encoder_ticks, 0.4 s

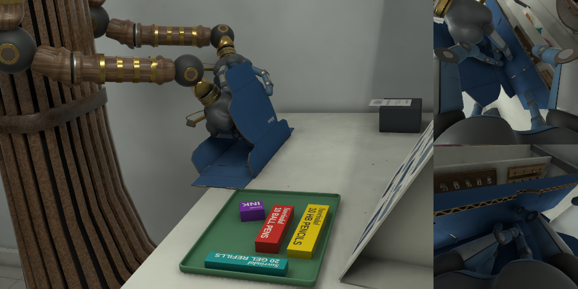R joints -11 -15 -24 95 0 -46 -12, 446 109 826, 43 40 -81, 58 57 58, 0, tips 0 28 161, 32 4 188, -1 36 190, -29 4 189. L joints 9 -27 17 108 58 -81 -37, 390 221 909, 40 -66 -64, -89 -11 -44, 152, tips 0 85 179, 84 0 179, -2 -86 179, -85 0 179. Torso joints 623. Base. Camera 837 -1153 1254, -35 89 -30, 94 34 -9
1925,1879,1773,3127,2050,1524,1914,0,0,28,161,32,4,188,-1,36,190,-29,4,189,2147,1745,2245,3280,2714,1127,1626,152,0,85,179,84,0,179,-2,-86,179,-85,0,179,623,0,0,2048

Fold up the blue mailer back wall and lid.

1927,1888,1771,3112,2055,1511,1919,0,0,29,159,38,-3,189,-1,32,190,-43,-11,190,2147,1750,2244,3264,2714,1134,1617,137,0,85,179,85,0,179,2,-80,179,-85,0,179,622,0,0,2048
